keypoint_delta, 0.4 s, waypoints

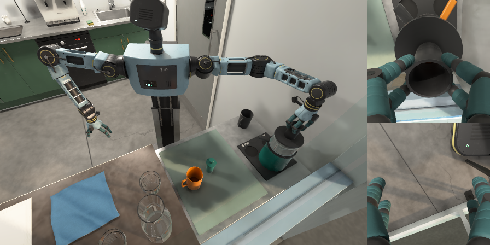R -545 941 729, 0 100 0, 100 0 -1, 112, tips 19 -66 131, 19 66 131, -19 66 131, -19 -66 131. L 545 654 552, 1 100 0, 94 -1 34, 33, tips 22 24 130, 19 -26 131, -19 -23 130, -19 25 131. Base. Camera 965, 1 75 66, 100 -1 0

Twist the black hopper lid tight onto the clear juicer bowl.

R500500501500500499500500499t500500500i500500500m500500500r500500500 L500500502535500511467500487t498519501i500482500m500478500r500519500 B500500500
